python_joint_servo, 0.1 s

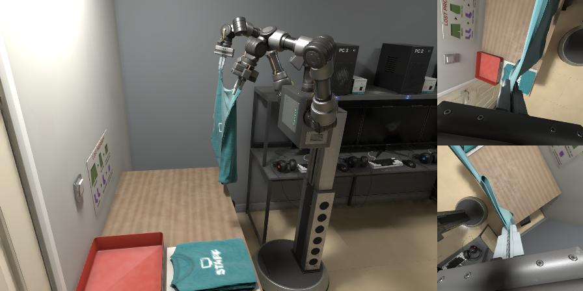R joints 163 18 -139 79 -77 64 -114, 493 -255 779, 21 12 -97, 93 -35 15, 3. L joints 160 25 -122 97 -76 41 -115, 498 236 739, 38 0 -93, -93 0 -38, 3. Torso joints 919. Base. Camera 759 1501 1025, -14 -91 -39, -99 14 2
right.servo_j([2.844, 0.306, -2.418, 1.381, -1.342, 1.116, -1.987])
right.gripper.move(0.003)
left.servo_j([2.792, 0.428, -2.136, 1.691, -1.327, 0.719, -2.011])
left.gripper.move(0.003)
torso.move(0.919)
base.move(0.000, 0.000, 0.000)

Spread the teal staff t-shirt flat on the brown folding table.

right.servo_j([2.849, 0.312, -2.410, 1.392, -1.344, 1.112, -1.978])
right.gripper.move(0.000)
left.servo_j([2.796, 0.432, -2.133, 1.699, -1.330, 0.723, -2.004])
left.gripper.move(0.000)
